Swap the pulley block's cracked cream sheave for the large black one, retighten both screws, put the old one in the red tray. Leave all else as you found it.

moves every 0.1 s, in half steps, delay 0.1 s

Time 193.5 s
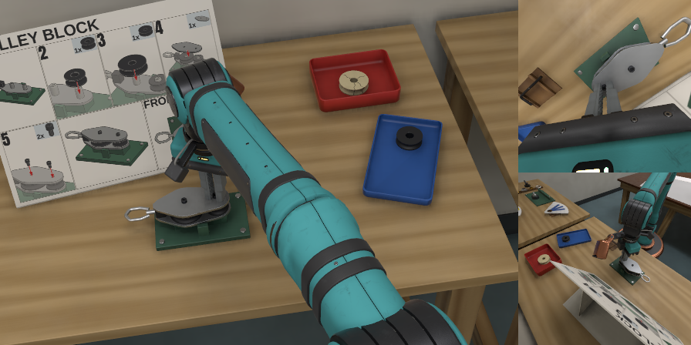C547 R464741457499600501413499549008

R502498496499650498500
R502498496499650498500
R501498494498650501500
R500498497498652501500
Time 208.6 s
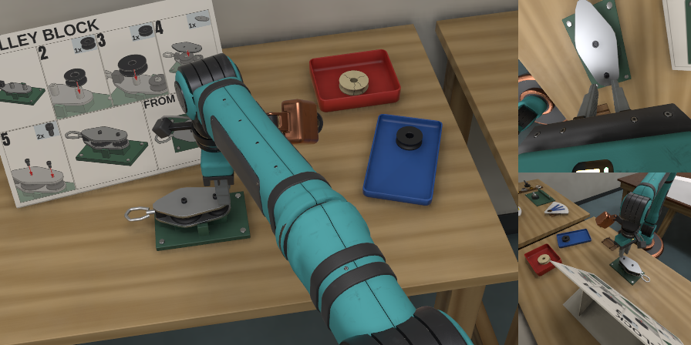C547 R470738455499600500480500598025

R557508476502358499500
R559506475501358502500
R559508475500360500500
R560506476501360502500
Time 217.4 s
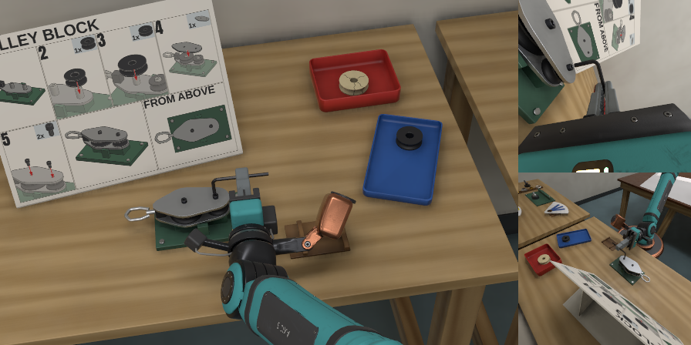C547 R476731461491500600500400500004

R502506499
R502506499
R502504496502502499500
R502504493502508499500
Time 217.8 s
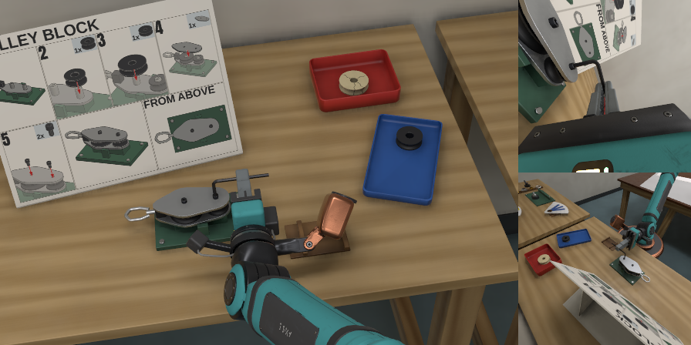C547 R476732461490500599500400500004

R501502492500514500500
R503502490500516500500
R503498490500518500500
R503498490500520500500
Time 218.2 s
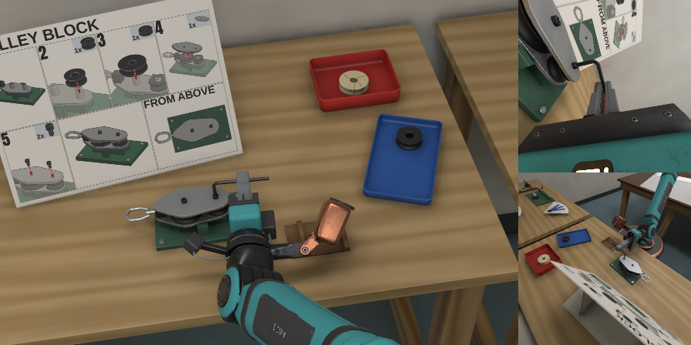C547 R476733460497500600500400500004

R503498488500526500500
R502498483501534502500
R502498480501538502500
R501498479500542500500
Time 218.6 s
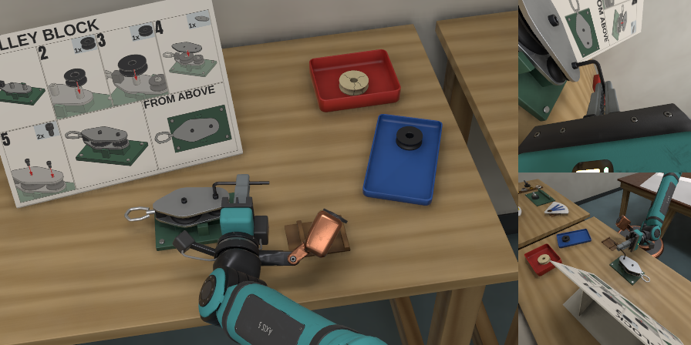C547 R476733458511499599500400499004

R500498477498542501500
R498498478498542501500
R497498477498542501500
R497498477500542500500
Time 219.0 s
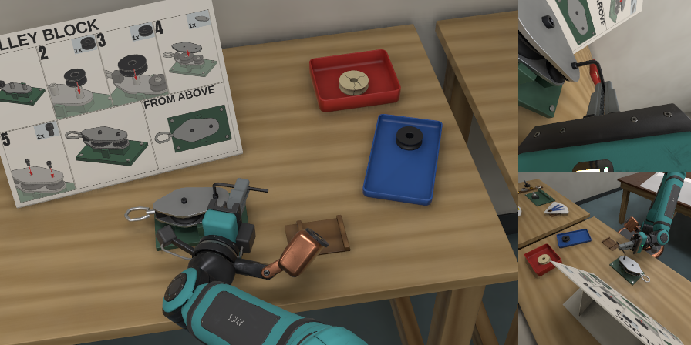C547 R477733456533500594500400500004

R496498478500536500500
R495498481500528500500
R496498485500518500500
hold
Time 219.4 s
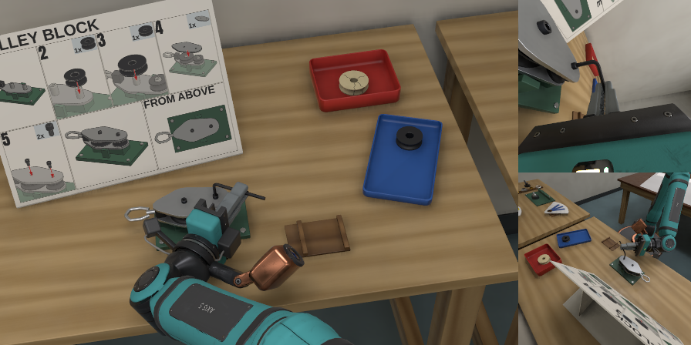C547 R476733454550500586500400500004

hold
hold
hold
R500498497500496500500
R503496500500492500500
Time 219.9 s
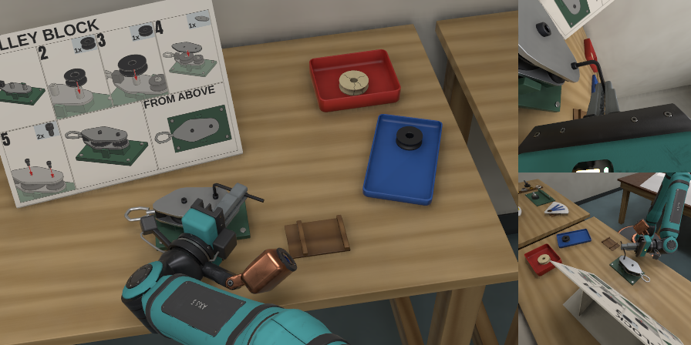C547 R476733453553500585500400500004

R501494502
R503490500
R502482499500496500500
R499476498501494502500
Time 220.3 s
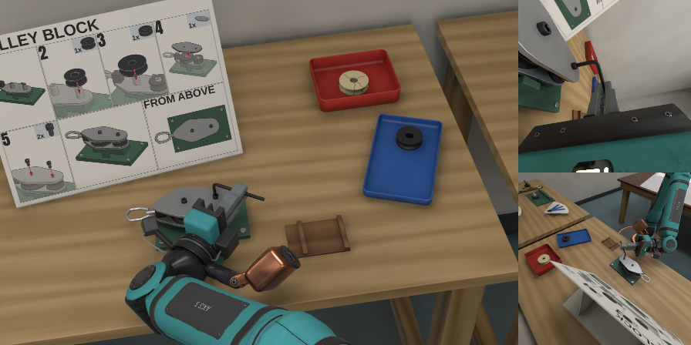C547 R476733454550500587499400500004

R484472505501478502500
R467476513501458502500
R454484518500442500500
R446494519500434500500
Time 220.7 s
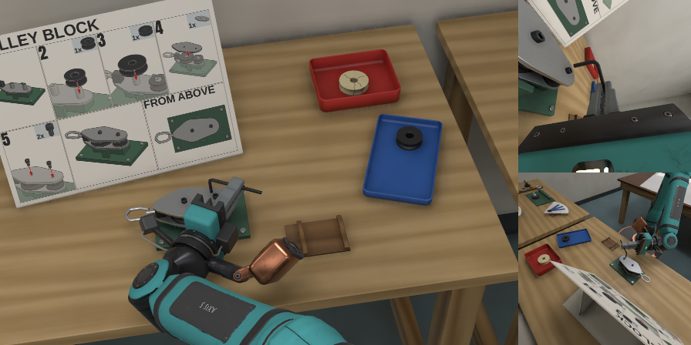C547 R473729455539500592500400500004

R445504517500432500500
R445512515500434500500
R461512508499450498500
hold
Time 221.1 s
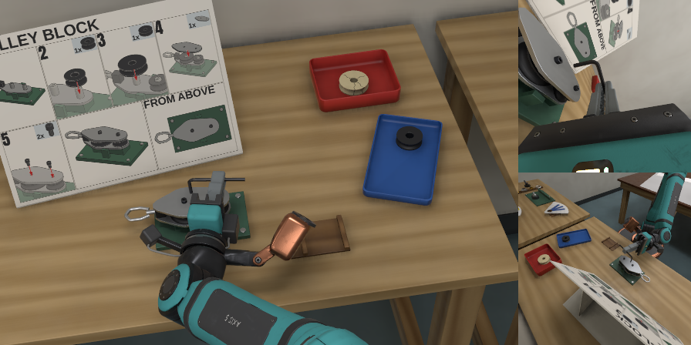C547 R465730459505499600500400499004

R492504499
hold
hold
hold
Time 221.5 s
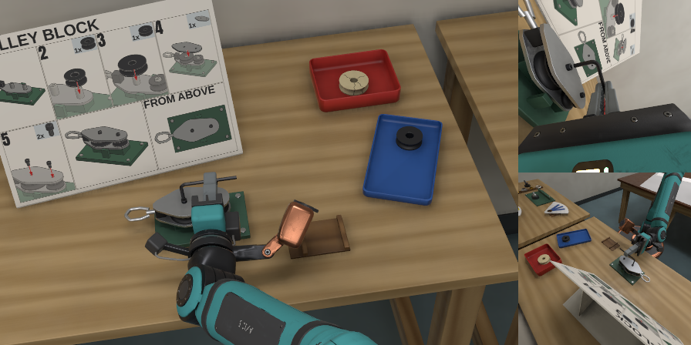C547 R463731459496500600499400500004

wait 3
R502500499501498502500
R503502500
R503504500
R502504499
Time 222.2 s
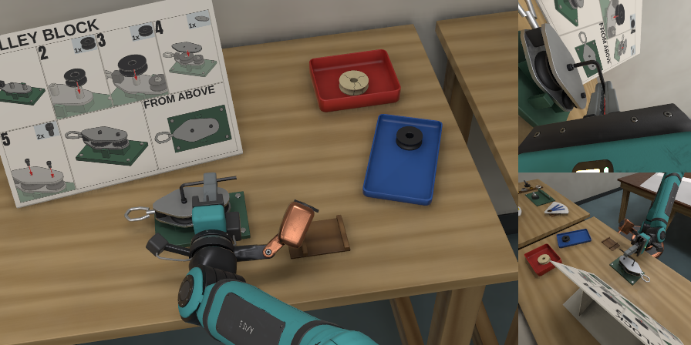C547 R463731459495500600500400500004

R502504496500502500500
R502506493500508500500
R504504492500512500500
R503502490500516500500
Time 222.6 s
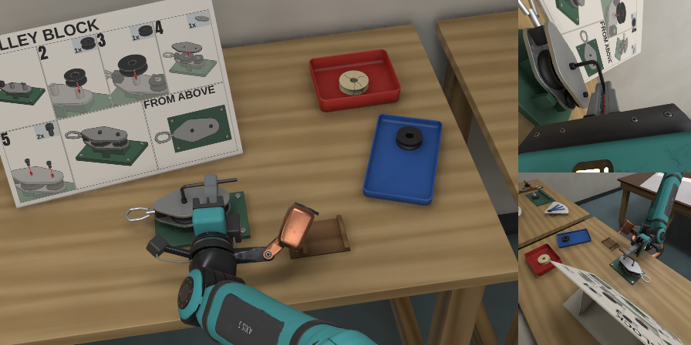C547 R463733459498500600500400500004

R503498490500520500500
R503496488500522500500
R503496485500530500500
R504496482500536500500
